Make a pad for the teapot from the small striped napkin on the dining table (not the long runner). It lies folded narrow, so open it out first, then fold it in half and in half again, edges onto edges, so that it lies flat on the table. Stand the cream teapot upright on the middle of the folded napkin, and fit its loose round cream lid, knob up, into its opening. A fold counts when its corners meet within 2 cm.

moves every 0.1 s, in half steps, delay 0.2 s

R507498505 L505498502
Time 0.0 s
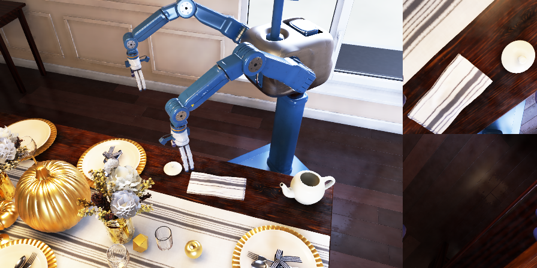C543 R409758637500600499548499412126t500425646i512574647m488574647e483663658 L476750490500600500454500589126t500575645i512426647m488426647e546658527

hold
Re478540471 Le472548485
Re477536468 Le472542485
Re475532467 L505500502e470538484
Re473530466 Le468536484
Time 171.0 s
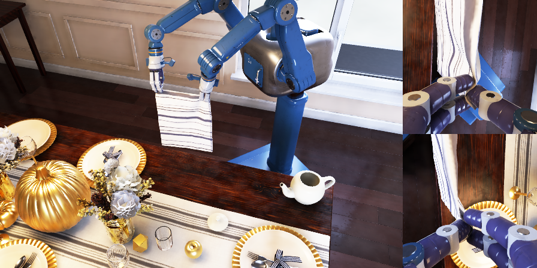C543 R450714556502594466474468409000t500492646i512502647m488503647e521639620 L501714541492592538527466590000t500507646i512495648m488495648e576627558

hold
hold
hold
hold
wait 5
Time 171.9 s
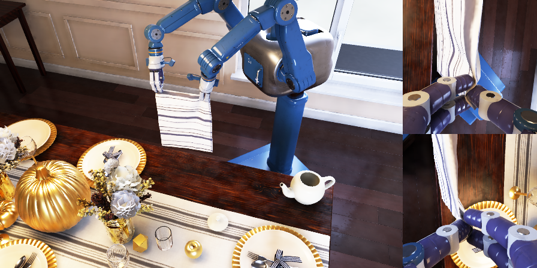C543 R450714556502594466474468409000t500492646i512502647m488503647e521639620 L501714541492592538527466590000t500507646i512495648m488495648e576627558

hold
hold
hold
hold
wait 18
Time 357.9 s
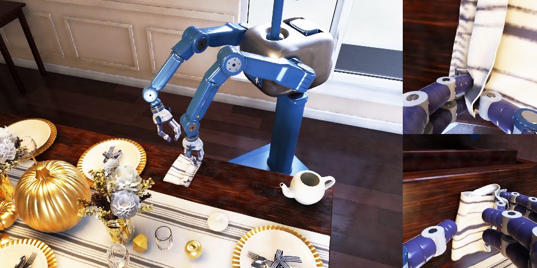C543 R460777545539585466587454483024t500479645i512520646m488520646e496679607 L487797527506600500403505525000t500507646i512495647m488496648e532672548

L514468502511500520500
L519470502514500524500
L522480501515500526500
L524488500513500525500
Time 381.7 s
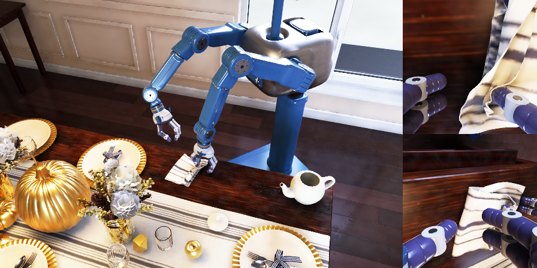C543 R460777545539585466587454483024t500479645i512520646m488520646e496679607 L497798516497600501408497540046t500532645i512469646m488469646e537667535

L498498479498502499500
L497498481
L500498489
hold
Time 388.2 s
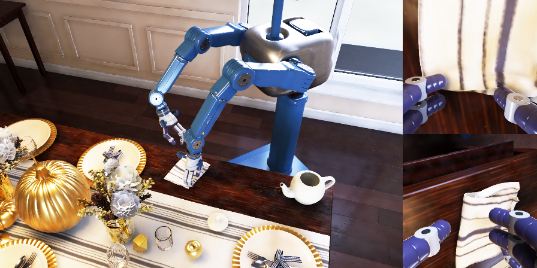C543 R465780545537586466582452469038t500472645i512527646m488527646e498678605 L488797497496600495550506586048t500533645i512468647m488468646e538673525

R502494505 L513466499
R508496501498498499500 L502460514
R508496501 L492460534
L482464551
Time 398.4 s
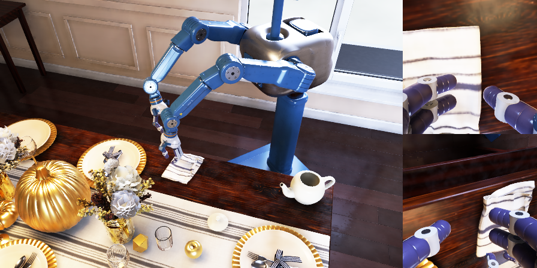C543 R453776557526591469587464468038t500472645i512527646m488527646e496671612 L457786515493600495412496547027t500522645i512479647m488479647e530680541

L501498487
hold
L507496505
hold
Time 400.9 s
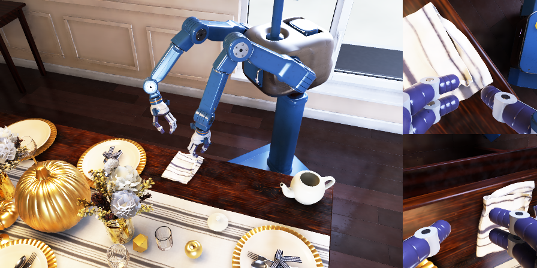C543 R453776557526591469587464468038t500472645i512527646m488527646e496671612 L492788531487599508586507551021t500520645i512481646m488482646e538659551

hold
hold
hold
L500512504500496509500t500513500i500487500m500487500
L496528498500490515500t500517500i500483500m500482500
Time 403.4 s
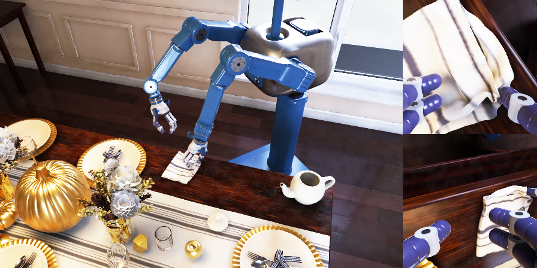C543 R453776557526591469587464468038t500472645i512527646m488527646e496671612 L485798526477597508582514556055t500536646i512464646m488464646e535668542

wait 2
L508498506t500498500
L510490507
L513484510t500501500
L520478515t500502500
L523472517500500500500
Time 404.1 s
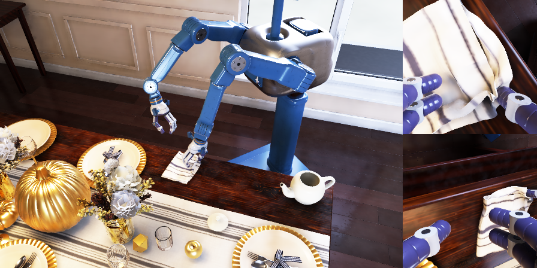C543 R453776557526591469587464468038t500472645i512527646m488527646e496671612 L486796526477597507582515556053t500535646i512464646m488464646e535666543

L526470516502500496500t500502500
L526470516501500492500
L524470515501500492500
L519480513500502496500
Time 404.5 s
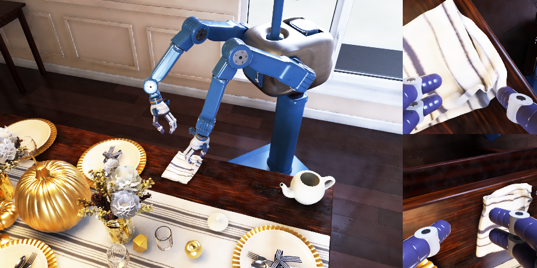C543 R453776557526591469587464468038t500472645i512527646m488527646e496671612 L489791528479597507582513556055t500536646i512464646m488464646e537661547

hold
hold
hold
hold
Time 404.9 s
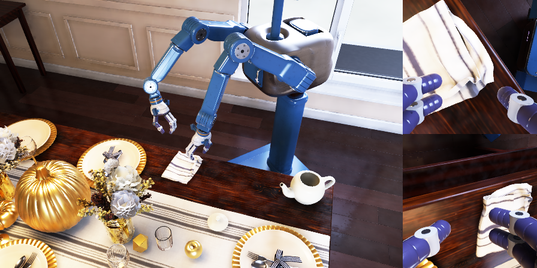C543 R453776557526591469587464468038t500472645i512527646m488527646e496671612 L491788528482598507582511555056t500537646i512464646m488464646e538658548

hold
L505500509
L505500509502500501500
hold
L506498507
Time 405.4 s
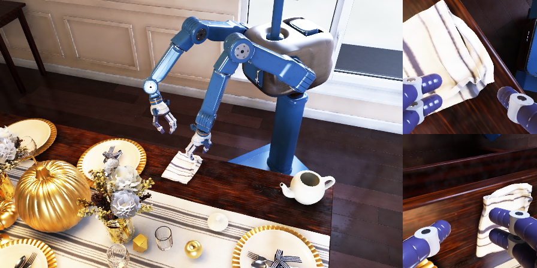C543 R453776557526591469587464468038t500472645i512527646m488527646e496671612 L491788529482598507582511555056t500537646i512464646m488464646e538659548

hold
L506500507499498502500
L507514505497488507500
L508530501495476511500
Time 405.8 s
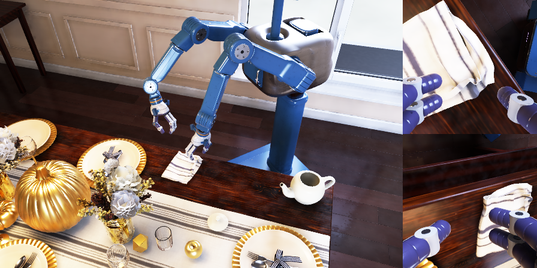C543 R453776557526591469587464468038t500472645i512527646m488527646e496671612 L490788528482598507582511556056t500537646i512464646m488464646e538659548

L509536500495476511500
L513536501496482509500
L514530502498490505500
L515524505498496504500
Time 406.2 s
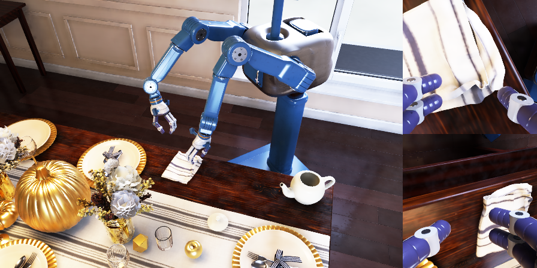C543 R453776557526591469587464468038t500472645i512527646m488527646e496671612 L489794527475597500571518568056t500537646i512464646m488464646e536663548

L515518506
L515512506
L513508506
L510508502
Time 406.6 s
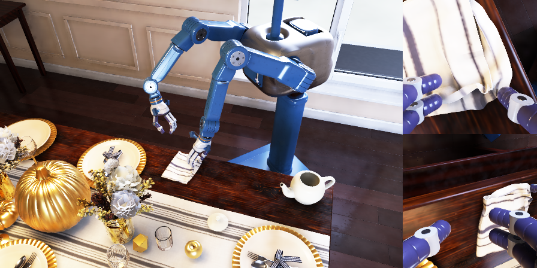C543 R453776557526591469587464468038t500472645i512527646m488527646e496671612 L489797526474596499570520569056t500537645i512464646m488464646e535665547

L505508498
L504508495
L502508495497500501500
L504508495t500498500
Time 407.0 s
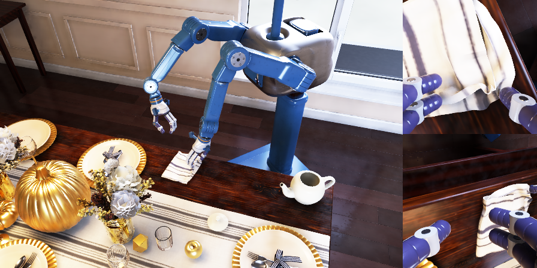C543 R453776557526591468587464468038t500472645i512527646m488527646e496671612 L488797525474597500570519569058t500539645i512464646m488464646e535666545

L504508495
L505506493t500497500
L503506493
L504506495t500497500
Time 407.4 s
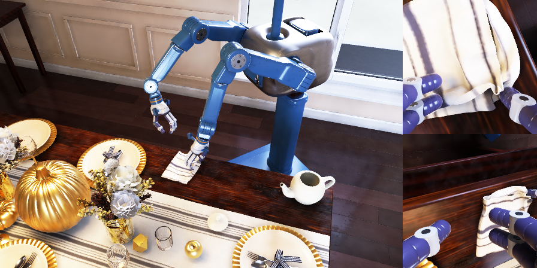C543 R453776557526591468587464468038t500472645i512527646m488527646e496671612 L486797523475597499570519569057t500538645i512464646m488464646e535666543

L507506499
Lt500497500
hold
Lt500496500
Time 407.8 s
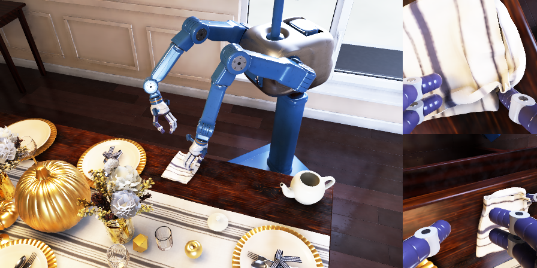C543 R453776557526591468587464468038t500472645i512527646m488527646e496671612 L486797522475597499570519569057t500538645i512464646m488464646e535667542

R506500501498502499500 Lt500496501
R515506500492512494500
R523512502486522487500
R526516501482528486500
R526516501481528483500 Lt500498500
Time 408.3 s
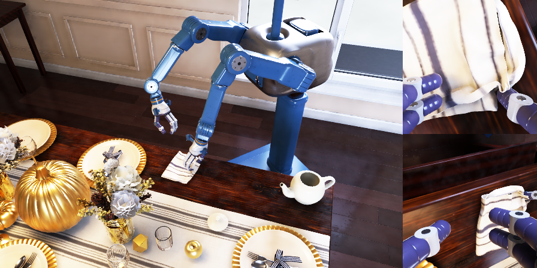C543 R455777557527588461583458462038t500472645i512527646m488527646e495670613 L486797521475597499570519569055t500536646i512464646m488464646e535667542

R528516501482528481500
R528516501482526481500 Lt500499500
R528518501480526480500
R526518501481524479500
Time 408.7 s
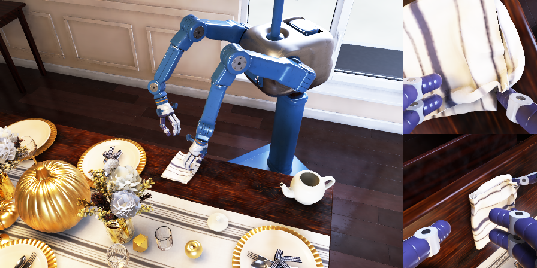C543 R460781557528579445567443453038t500472645i512527646m488527646e492671616 L486797522475597499570519569055t500536646i512464646m488464646e535667542

R527518499482524477500 Lt500499500
R526520501484524478500
R527520499483524475500
R527522499483522475500
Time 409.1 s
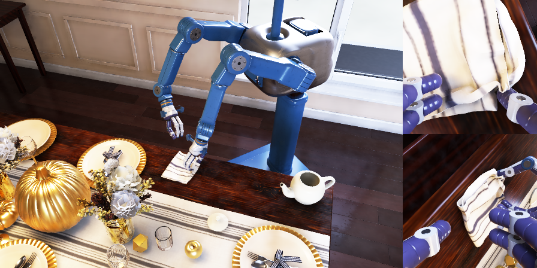C543 R465785556528566430548427451038t500472645i512527646m488527646e489675618 L486797521475597499570519569055t500536646i512464646m488464646e535667542

R525524498483520473500 Lt500499500
R523524497483518473500 Lt500500499
R524524495483518473500 Lt500500499
R524524495484518471500 Lt500500501
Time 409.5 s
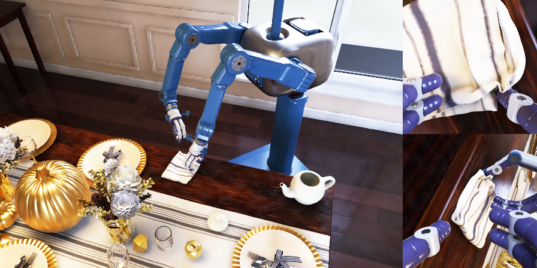C543 R470790555528549417522413456038t500472645i512527646m488527646e485684619 L486797521475597499570519569056t500537645i512464646m488464646e535667542

R524524495484516471500 Lt500500501
R525526498483514469500
R523524497482512470500
R521522496485512474500
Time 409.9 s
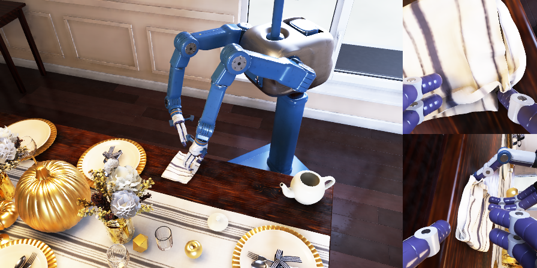C543 R474795554527535410500407464038t500472645i512527646m488527646e483696619 L485797521474597499570519569056t500537645i512464646m488464646e535667542

R514514498490506483500
R506504501496502494500
R504498502
hold
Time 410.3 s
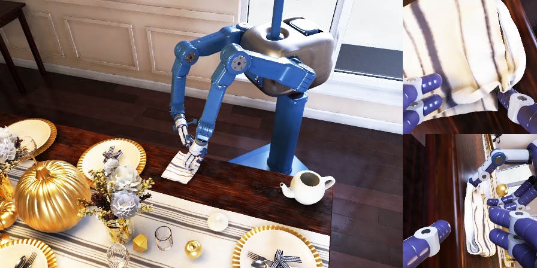C543 R477798553527525407486405471038t500472645i512527646m488527646e483704619 L485797521474597499570519569056t500537645i512464646m488464646e535667542

hold
L511506509
L510506513
L507504514
L509502515
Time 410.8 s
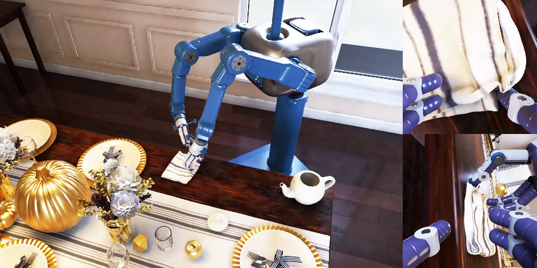C543 R477797553526525407486405471038t500472645i512527646m488527646e483704619 L485797522475597499570519569055t500536645i512464646m488464646e535667543

L514498513
L520492513
L531490514t500501500
L538488517502500501500
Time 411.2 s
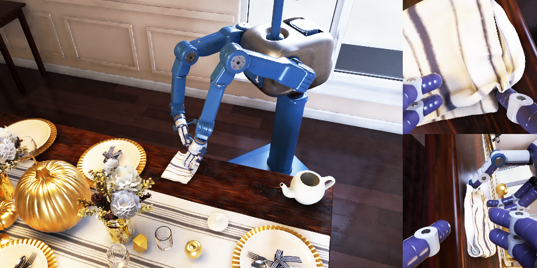C543 R477798553526525407486405471038t500472645i512527646m488527646e483704619 L485797523474597498570520569056t500537646i512464646m488464646e535666544

L537480521503504497500
L531472524504508495500
L526468525505510493500
L523468523506510492500
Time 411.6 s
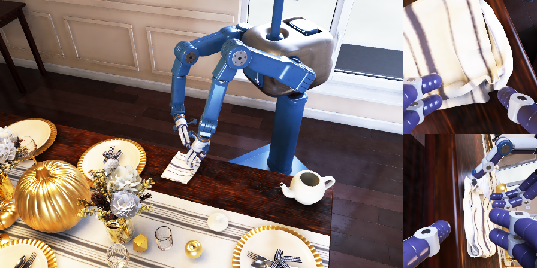C543 R477798553526525407486405471038t500472645i512527646m488527646e483704619 L489792525476597501572517567056t500537646i512464646m488464646e537661547

L517480516505506493500
hold
hold
hold
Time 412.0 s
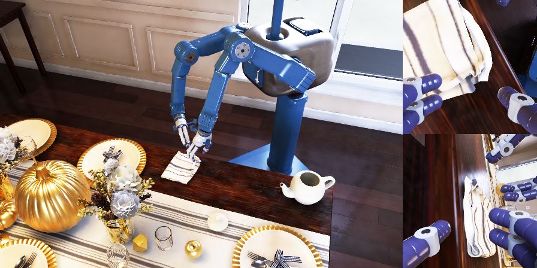C543 R477797553526525407486405471038t500472645i512527646m488527646e483704619 L492787527480598504576512564056t500537646i512464646m488464646e539658549

L508502512497516503500t500494500i500506500m500506500
L507504514494530504500t500488500i500512500m500512500
L506506516494534504500t500488500i500512500
L507508514494534504500t500488500i500512500m500512500
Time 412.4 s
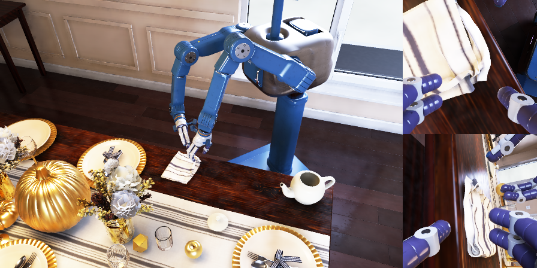C543 R477798553526525407486405471038t500472645i512527646m488527646e483704619 L492788527480598504580514558052t500535646i512466647m488466646e538658549

L507508514494536504500t500497499i500502500m500502500
L509506515494536504500t500493498i500505499m500505499
L509506515494536504500t500498500i500501500m500501500
L509508515494536504500t500493499i500505499m500505499
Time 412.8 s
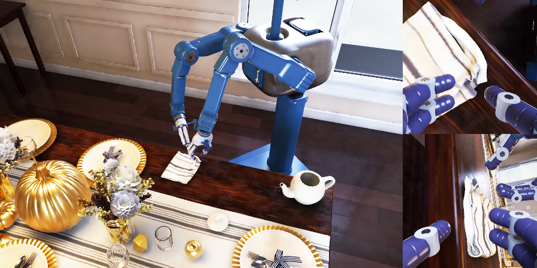C543 R477798553526525407486405471038t500472645i512527646m488527646e483704619 L491789529479598504592518535029t500523645i512477647m488477646e538659550

L507510514494534504500t500499501i500502501m500502501
L508512512494530504500t500497500i500503500m500502500
L506518511497522503500t500501501i500499501m500499501
L505524509499512502500t500502500i500501500m500501500
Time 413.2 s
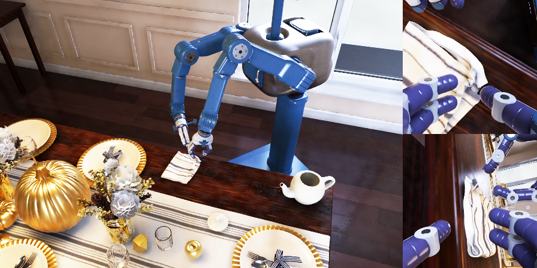C543 R477798553526525407486405471038t500472645i512527646m488527646e483704619 L491791530478597505597521510021t500519645i512481646m488481646e537661551

L508524508i500499500
L509522509i500501500m500501500
L509518509i500500499
L512516507499502502500i500501500
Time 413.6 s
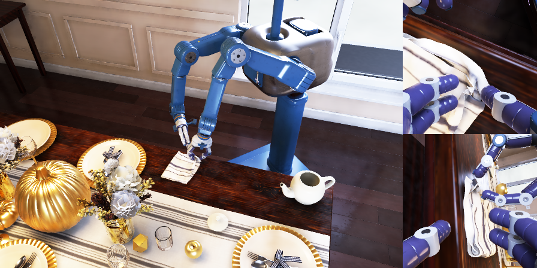C543 R477798553526525407486405471038t500472645i512527646m488527646e483704619 L490796530478597505598522502022t500520645i512481647m488481646e535665549

L512508507i500499500
Li500500501
Lt500500501
hold
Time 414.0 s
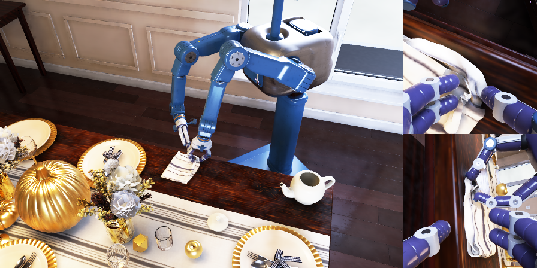C543 R477798553526525407486405471038t500472645i512527646m488527646e483704619 L489798530478597505597522501022t500520645i512481647m488481647e534666548

Lt500497501i500506500m500505500
Lt500496500
Lt500495500i500506499m500505500
Lt500495500i500506499m500505500
Lt500496500i500506499m500505500
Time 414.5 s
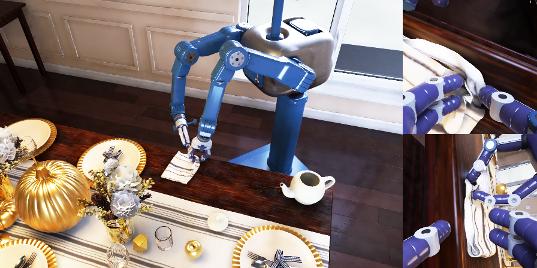C543 R477798553526525407486405471038t500472645i512527646m488527646e483704619 L489798530478597505597522501012t500515645i512487647m488486647e534666548

Lt500496500i500505500m500505500
Lt500496500i500504500m500505500
Lt500496500i500504500m500505500
Lt500496500i500505500m500505500
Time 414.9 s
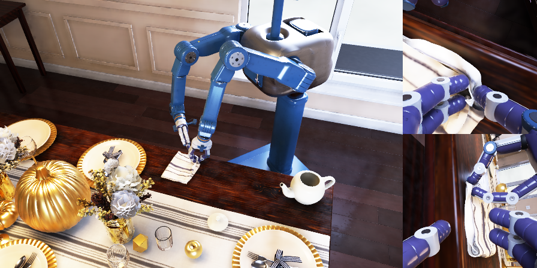C543 R477798553526525407486405471038t500472645i512527646m488527646e483704619 L489798530478597505597522501002t500510645i512492646m488491647e534666548

Lt500496500i500505500m500506500
Lt500495500i500505500m500506500
Lt500495500i500505500m500506499
Lt500494500
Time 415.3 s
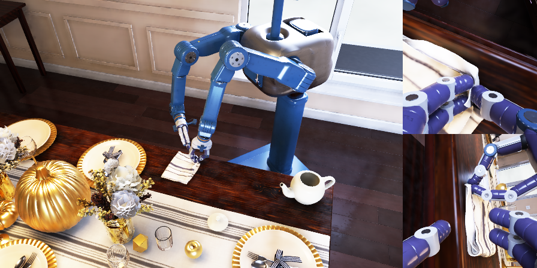C543 R477798553526525407486405471038t500472645i512527646m488527646e483704619 L489798530478597505597522501000t500508646i512496647m488494648e534666548

Lt500489495i500509496m500511495
Lt500479488i500517491m500519491
Lt500471481i500524486m500526486
Lt500472482
Lt500473483
